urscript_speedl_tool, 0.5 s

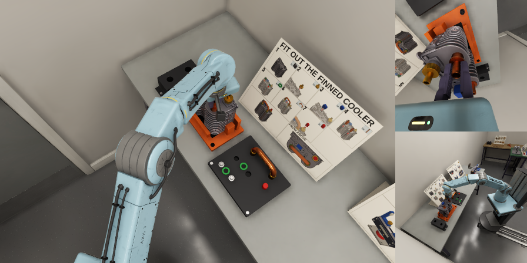R 50 870 495, 0 100 0, -92 0 -39, 15. Base. Camera 1081, 0 91 42, 100 0 0

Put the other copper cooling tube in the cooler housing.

speedl(in_tool([0.000, -0.001, 0.028, 0.00, -0.02, 0.00]), a=5)
rq_move(254)
set_base([0.000, 0.000, 0.000])
